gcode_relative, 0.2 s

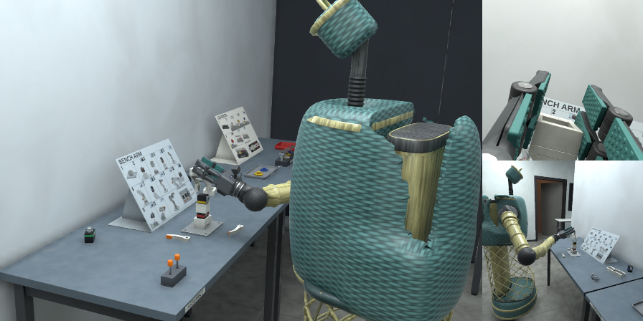R 679 -136 262, 88 23 41, 26 -97 -1, 37. Base. Camera -512 1289 764, 56 -79 -25, -81 -59 3

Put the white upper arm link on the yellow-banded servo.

G91 G1 X3.0 Y-3.4 Z-6.4 A-0.4 B0.3 C0.0 S0.4
